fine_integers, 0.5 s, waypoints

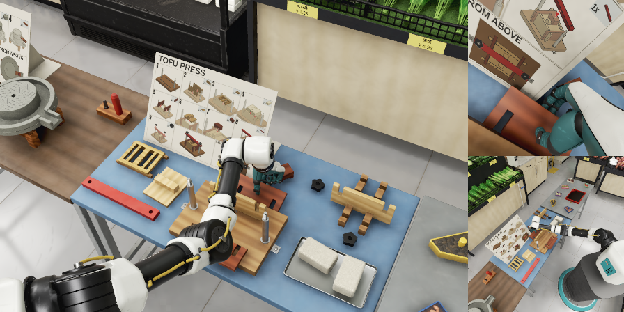R 437 -637 25, -23 24 -94, 65 -69 -33, 25, tips 16 30 122, 23 70 124, 6 69 123, -9 40 63, -21 39 57. Base. Camera -405 -348 1228, 63 -16 -76, -29 -95 -4
43738,-63678,2497,-26267,-10452,1789,2492,1564,2979,12182,2327,7012,12428,567,6930,12347,-945,4013,6296,-2123,3948,5696,0,0,0

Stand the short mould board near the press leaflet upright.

43415,-63369,2297,-26283,-10494,1801,4874,1480,1624,12447,2392,8025,12553,649,7753,12528,-1043,4002,6597,-2118,3939,5926,-2,1,-2
